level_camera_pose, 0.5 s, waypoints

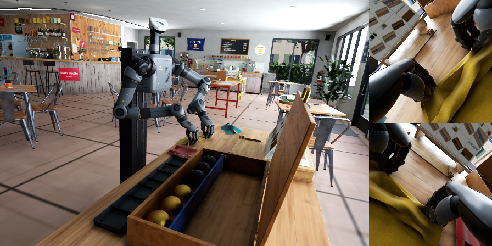R 70 479 1356, 1 100 0, 87 -1 -48, 0, tips 18 46 120, 25 60 125, 6 58 124, -13 53 121. L 167 479 1477, 0 100 0, -67 0 74, 0, tips 17 -50 119, 24 -55 124, 6 -54 123, -13 -50 121. Base. Camera 495, 1 26 97, 100 -6 0
R518620589501600500587499452000t500500500i500500500m500500500r500500500 L542620619500600500433500574000t500500500i500500500m500500500r500500500 B500500500

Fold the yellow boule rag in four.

R518614588501600500588500452000t504524487i498478491m500489495r500499500 L543613619499600500432500574000t505479488i498518492m500509496
